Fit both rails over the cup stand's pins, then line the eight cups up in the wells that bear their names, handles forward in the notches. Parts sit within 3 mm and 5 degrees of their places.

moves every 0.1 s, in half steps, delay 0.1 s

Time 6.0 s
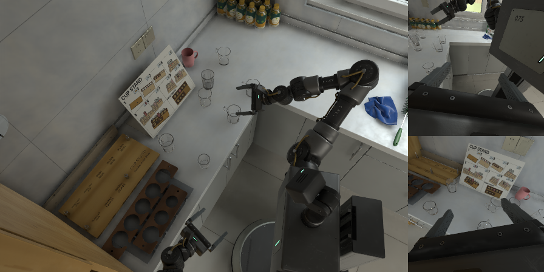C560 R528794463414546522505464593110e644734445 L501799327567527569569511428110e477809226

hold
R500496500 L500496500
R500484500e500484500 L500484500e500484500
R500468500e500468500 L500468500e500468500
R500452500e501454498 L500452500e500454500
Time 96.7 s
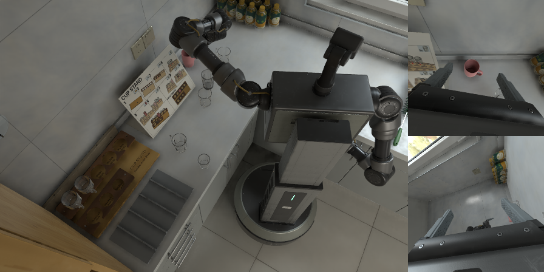C560 R626816504467480592480597514110e689837390 L473800568447566553570500571101e471727503

B500500553
B500500541
R502500501 L502498501 B500500526
L504498501 B500500510
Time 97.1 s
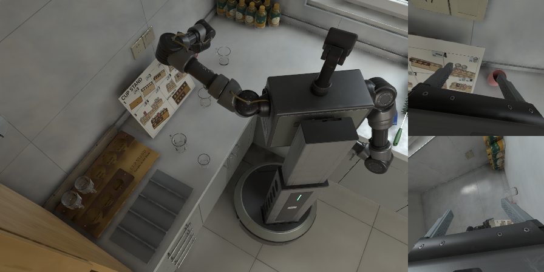C560 R612816507454480586478597511110e692837406 L452800547439566544559500581101e457727478

R504500501 L505500506
hold
hold
L501500498
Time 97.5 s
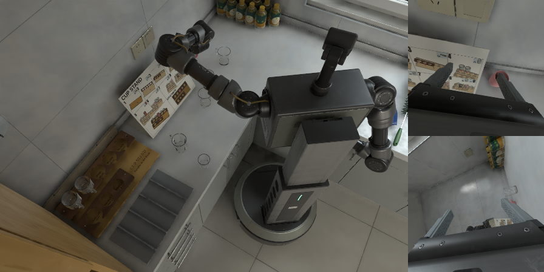C560 R612816507453480586478597510110e692837407 L452800548439566544558500581101e458727478

hold
hold
hold
L512500514500496500500e523486526
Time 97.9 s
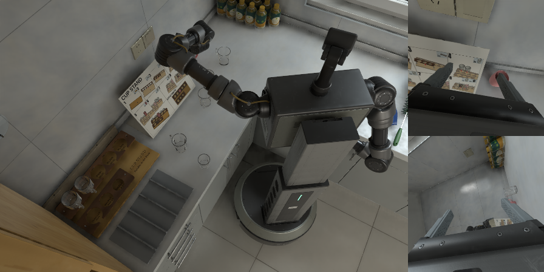C560 R612816507453480586478597510110e692837407 L452800547439566544558500581101e458727479

L524500530500490500500e549474552
L540498554500482500500e583466584
L552500570500476500500e608472600
L561500581499472502500e623490604
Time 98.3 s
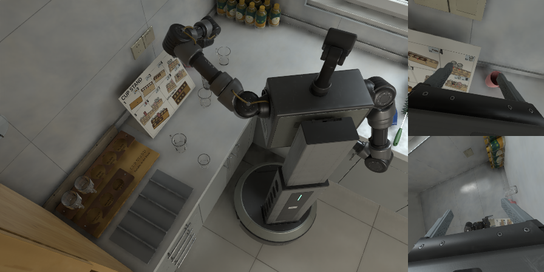C560 R612816507454480586478597510110e692837406 L459800557435566537549500587101e473721493

L566508585499472502500
L564532580500474500500
L556560569500476500500
L545580558500480500500
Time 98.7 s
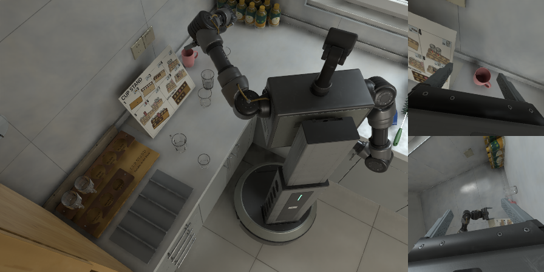C560 R612816507454480586478597510110e692837407 L470804571429566525534500594101e491725509

L537588549502484501500
L528584538502488501500
L521572527502492501500
L512552516500496500500
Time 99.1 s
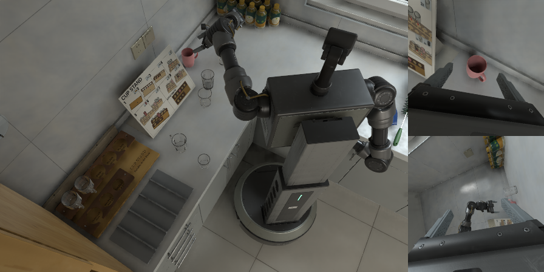C560 R612816507454480586478597510110e692837407 L477821581427566517523500597101e510744520

L506536508500498500500
L503518505
hold
hold
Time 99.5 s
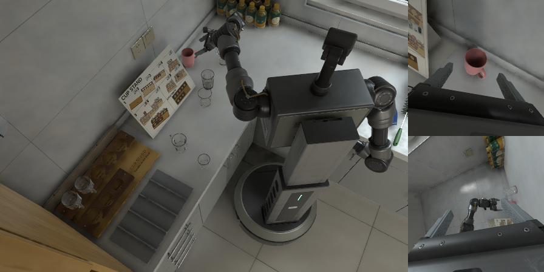C560 R612816507453480586478597510110e692837407 L479828583426566516521500598101e517752522

hold
L487508500500504500500
L475520501500508500500
L457534504500512500500
L448544507500514500500e446526486
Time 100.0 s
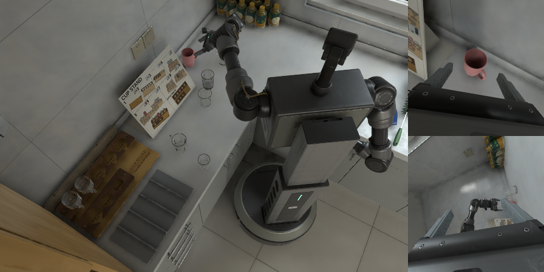C560 R612816507453480586478597510110e692837407 L477829583427566518524500597101e514753521

L442548512500512500500e448544484
L443548514500510500500e458554485
L452542515e476550489
L461534511e486542490
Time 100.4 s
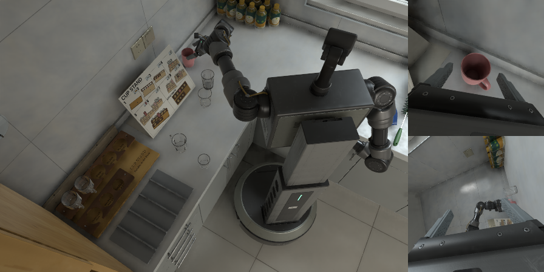C560 R612816507453480586478597510110e692837407 L464840585429566524532501595101e504763518

L474524509e494532492
L484514506
L491508503
hold
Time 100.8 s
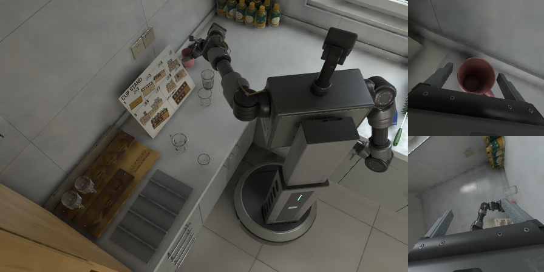C560 R612816507453480586478597510110e692837407 L459844587429566524532500595101e504768517

hold
L500500500502500501460
L500500500502500501460
L501500498500500500460
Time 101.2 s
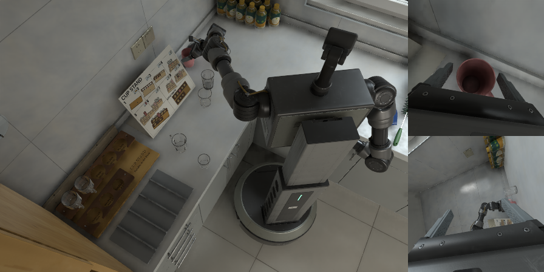C560 R612816507453480586478597510110e692837407 L459845587428565525532500595101e504769517

L501500498500500500460
L500498500500500500460
L500500500500500500490
L500500500500500500490
L500500500500500500490
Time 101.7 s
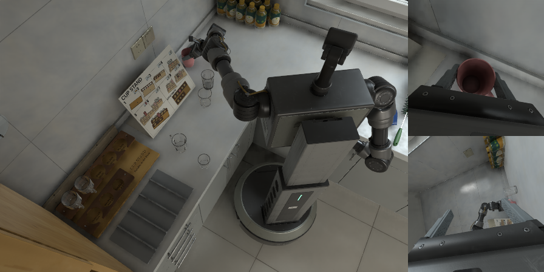C560 R612816507453480586478597510110e692837407 L459845587428565525532500595074e504768517

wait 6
L502500501
hold
hold
hold
L500486500
L500468500
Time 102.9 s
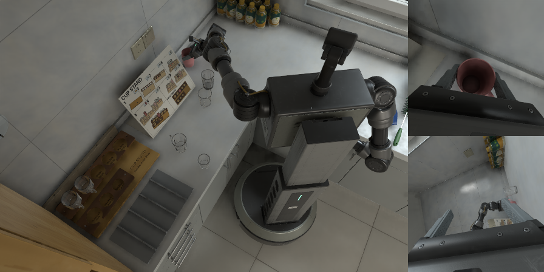C560 R612816507453480586478597510110e692837407 L459844587428565525533500595074e504768517

L501444496500502500500
L504428493500504500500
L509410484500508500500
L514404473500514500500
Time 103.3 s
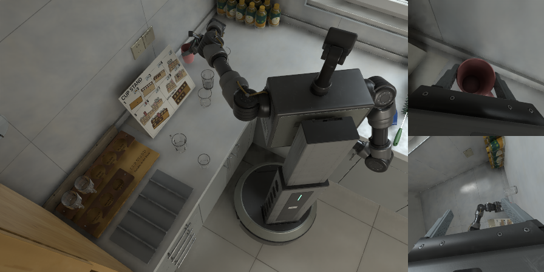C560 R612816507453480586478597510110e692837407 L460833586429565526535500594074e499760516

L519404458500522500500
L527412445498530499500
L532426436498534499500e419428438
L535442433500538500500e430428435
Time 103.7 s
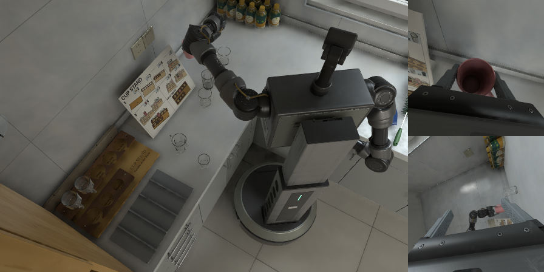C560 R612816507453480586478597510110e692837407 L464815577434565538550500587074e483743508

L535462431500538500500e440436436
L538476430498538499500
L537486432498536499500
L534492435498536499500
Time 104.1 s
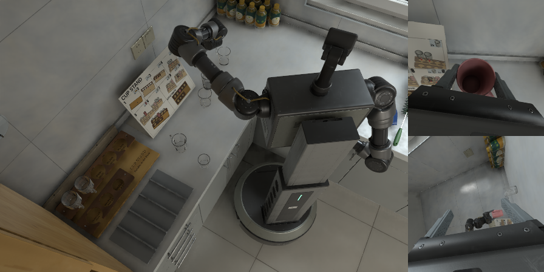C560 R612816507453480586478597510110e692837407 L473807562448565556573500568074e467730492

L529496446500530500500
L526498456500524500500
L520500468500518500500
L515500479498514499500
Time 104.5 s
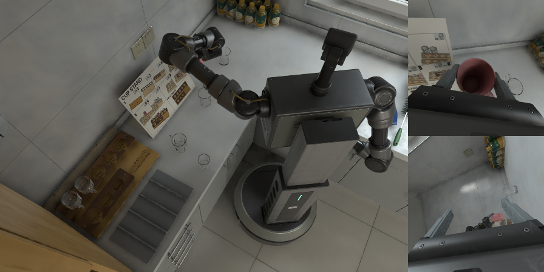C560 R612816507453480586478597510110e692837407 L478806553458565563584500555074e461730484

L507500490
hold
hold
L500500500
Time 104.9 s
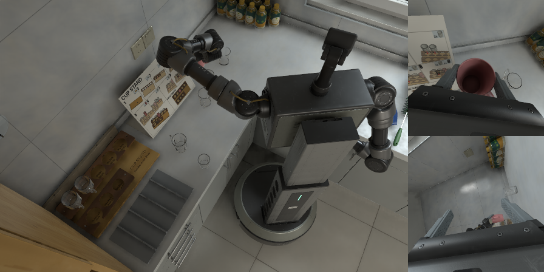C560 R612816507453480586478597510110e692837407 L479806551461566565586500551074e458731481

hold
B500500497
B500500487
B500500473
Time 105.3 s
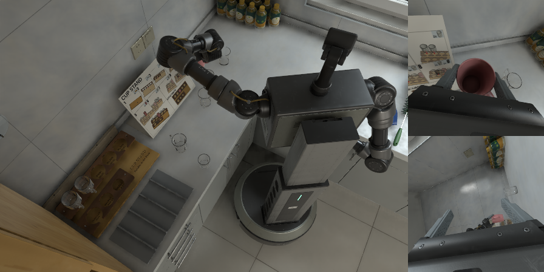C560 R613816507455480587478597511110e692837405 L480806553462566565587500550074e459731483

L504500501 B500500459
R504500501 L505500504 B500500447
R504500499 B500500438
L504498501 B500500432
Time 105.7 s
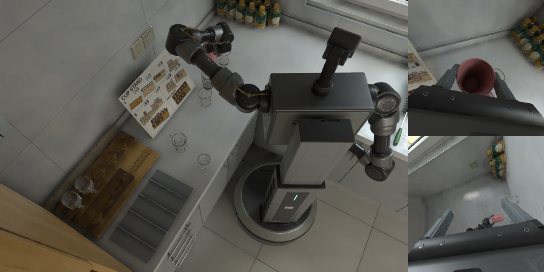C560 R627816504469480593480597514110e690837391 L503806570473566570593500536074e471731504

B500500428
B500500427
B500500429
B500500433
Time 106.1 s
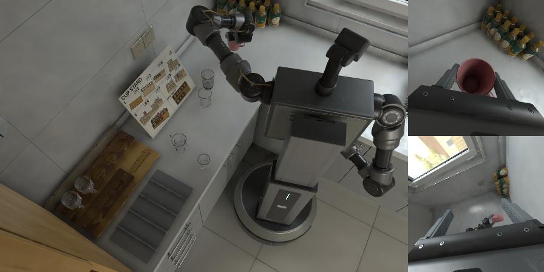C560 R643816497487480597483597517110e684837377 L534806586486566574598500518074e487731524

B500500440
B500500452
B500500463
L496500499 B500500477
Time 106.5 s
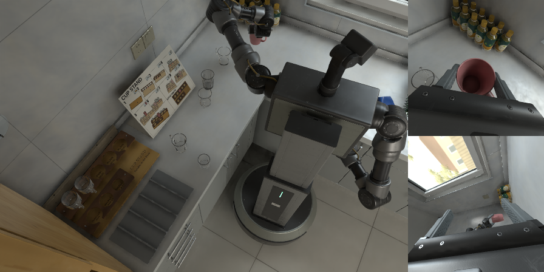C560 R656816488503480598486597520110e675837362 L564806594499566575600500501074e509731543

R498500501 B499500490
L494500498 B492500499
B478500501
B463500500
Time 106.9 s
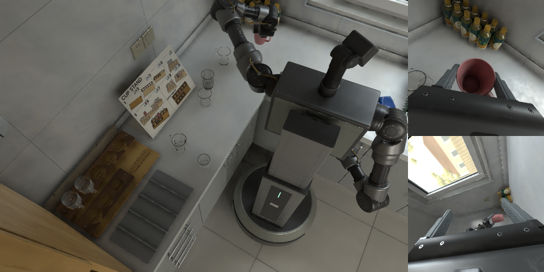C560 R657816486506481598487597520110e672837358 L568807594501566575600500498074e513731546

L497490489502500499500 B452500500
B445500500
B443500499
B446500499
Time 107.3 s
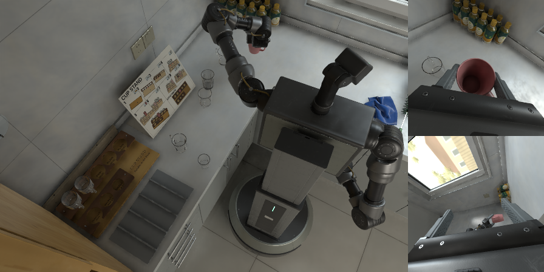C560 R647816465506480598487597521110e664837341 L558806573502565576600500498074e504731528

B454500499
B465500500
L501502502 B480500500
B493500502
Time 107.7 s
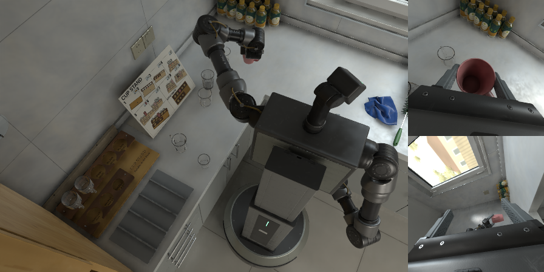C560 R639815448507480598487597521110e654837323 L549805557502565576600500498074e496731511

B500500507
B501500516
B501500526
L494496494 B500500535
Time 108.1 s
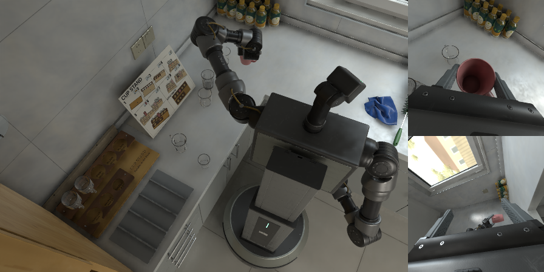C560 R636816452502480598486597520110e656837325 L542806556498565576600500502074e489731505

R496498499 B500500543
B500500551
L499500502 B500500558
B500500563
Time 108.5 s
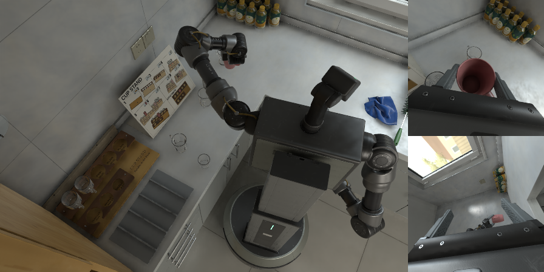C560 R626816458490480597483597518110e661837333 L519806549489565575599500515074e476732495

B500500568
L499498498 B500500573
B500500577
R500500500 B500500579
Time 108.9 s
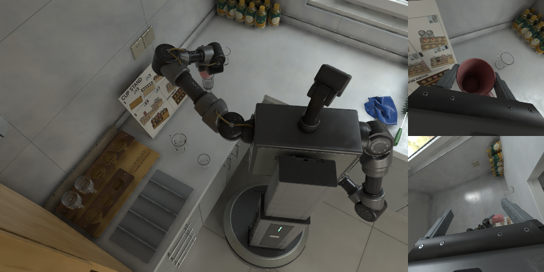C560 R608816465469480593480597514110e669837350 L485806532473565571594500535074e454732470

B500500581
B500500581
B500500580
B500500580
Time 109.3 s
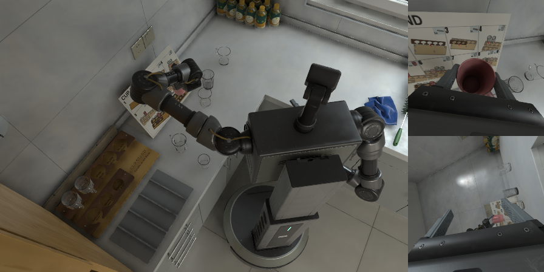C560 R586816470448480583477597509110e673837372 L450806504457565562582500557074e436732437

B500500577
B500500574
B500500570
B500500562
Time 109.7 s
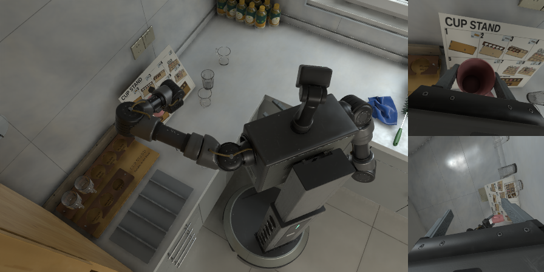C560 R565816468430480569476597503110e672837394 L425806470444565551567500574074e426732401

B500500557
B500500550
B500500543
L501500502 B500500533
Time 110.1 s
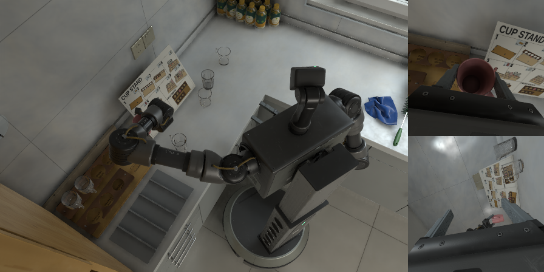C560 R551816464420480556476597499110e668837410 L412806443436565541553500584074e425732373

R502500501 B500500526
B500500516
R504500501 L503498503 B500500507
hold
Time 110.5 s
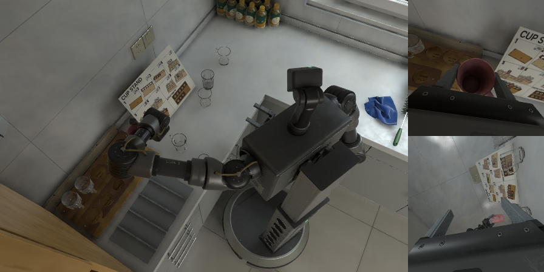C560 R545816462416480550476597498110e665837417 L408806432433565536547500588074e426732361

hold
L500500500
hold
hold
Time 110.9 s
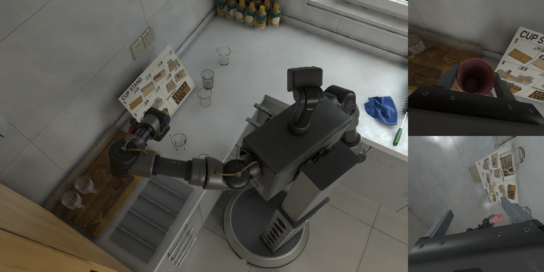C560 R545816462416480550476597498110e666837417 L408806432433565536547500588074e426731361

hold
L508498486500506500500
L514500469500514500500
L516500448500522500500
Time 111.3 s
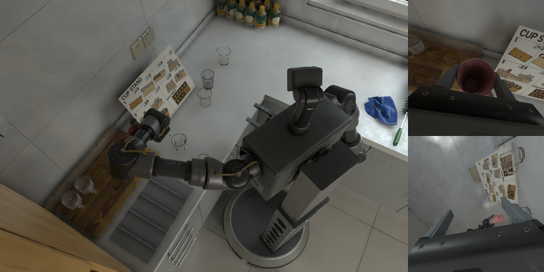C560 R545816463416480550476597498110e666837417 L409806431434565538550500587074e426732360

L513500435500528500500
L504498430501534498500
L491498433501538498500
L463498443502540501500
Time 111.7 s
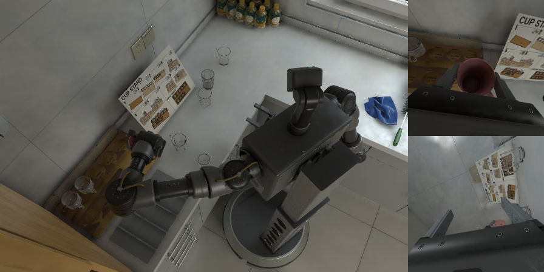C560 R545816462416480550476597498110e666837417 L410807416446567551569500573074e429746322

L436496457504540501500
L409496477504536501500
L394498491502530501500
L389504502500524500500
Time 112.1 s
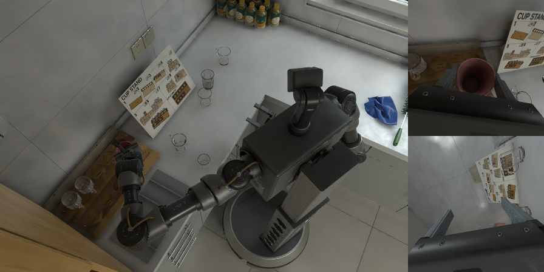C560 R545816462416480550476597498110e666837417 L397806410458565563583500555074e437754306

L390506504500522500500
L393512501501524502500
L395520495501526502500
L401530489500526500500e470486570
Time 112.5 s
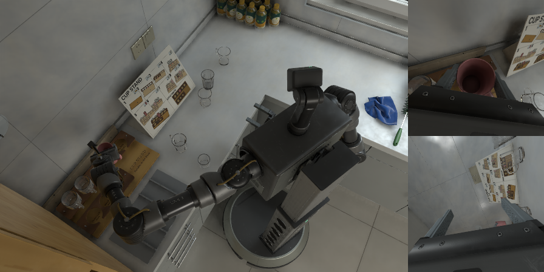C560 R545816462416480550476597498110e666837417 L375808410470565570592500540074e434752311

L408538485500526500500
L426538482499524502500
L445538481499522502500
L463530483500516500500
